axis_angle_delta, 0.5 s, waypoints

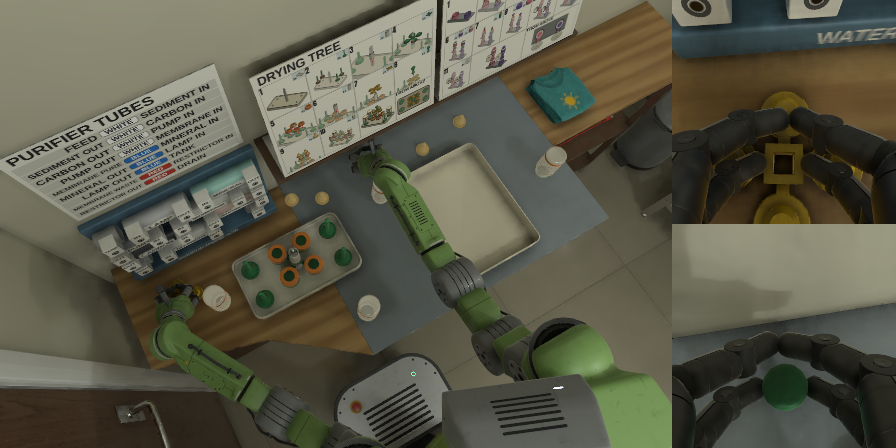R 776 -225 67, 66 -9 -74, -14 -99 0, 0, tips 18 -10 142, 18 4 140, -18 21 146, -18 -21 146. L 663 435 36, 63 -7 -77, -11 -99 0, 0, tips 18 10 143, 18 -5 141, -18 -19 146, -18 20 146. Base. Camera 216 165 1397, 29 -15 -95, -47 -88 -1

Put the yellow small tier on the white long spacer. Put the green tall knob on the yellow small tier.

right position: -0.2 0.0 0.2; rotation: 1.00 -0.04 -0.02 0.1; gripper: 2.5; thumb: 0.0 -1.1 0.4; index: 0.0 1.7 0.6; middle: 0.0 -0.2 0.0; ring: 0.0 0.1 0.0
left position: 0.0 0.0 0.0; gripper: 2.0; thumb: 0.0 0.8 0.4; index: 0.0 -1.4 0.6; middle: 0.0 0.3 0.0; ring: 0.0 -0.4 0.0
